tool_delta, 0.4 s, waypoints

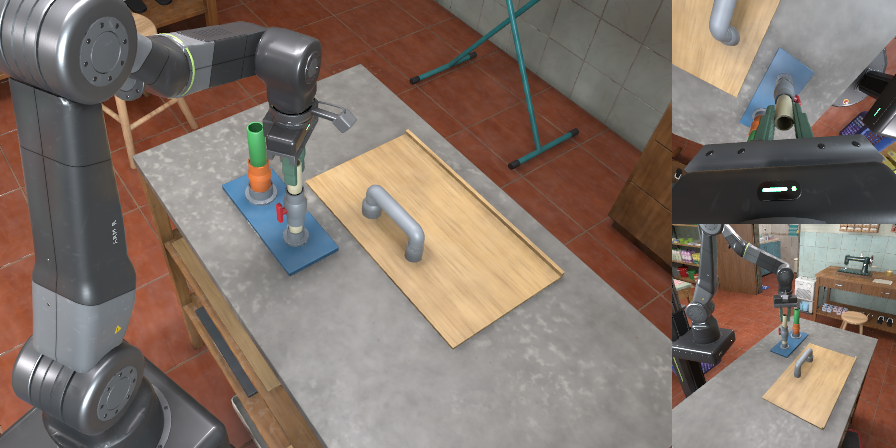R -48 767 740, 0 100 0, -31 0 -95, 24. Base. Camera 958, 2 77 63, 100 -3 0

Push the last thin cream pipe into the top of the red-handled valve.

R500500511500500500476 B500500500
